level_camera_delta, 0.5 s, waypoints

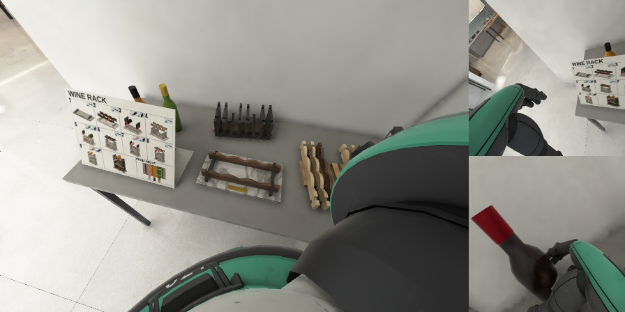R 679 507 386, 75 39 54, 59 -1 -81, 80, tips 15 -1 125, 24 94 126, 6 94 126, -10 40 66, -21 39 59. L -525 86 172, 0 100 0, 45 0 -89, 96, tips 15 12 123, 21 -106 124, 4 -106 125, -13 -107 122, -28 -104 102. Base. Head -27 50. Camera 603, 2 80 60, 100 -3 0

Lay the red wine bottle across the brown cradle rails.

R500500500500500500486t500506500i500492500m500491500r500500500l500500499 L500500500 B500500500 E501500
